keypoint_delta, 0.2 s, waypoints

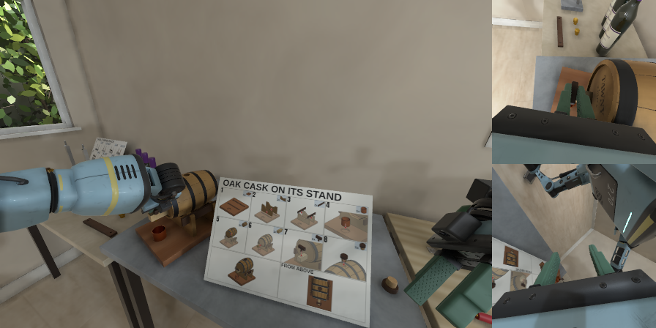R 235 236 148, -74 61 -27, -26 -63 -73, 56. L -314 345 511, -54 71 45, 64 0 76, 12. Base. Camera 494, 0 34 94, 100 0 0

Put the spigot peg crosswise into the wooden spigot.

R500500500 L500502500512500515488500486
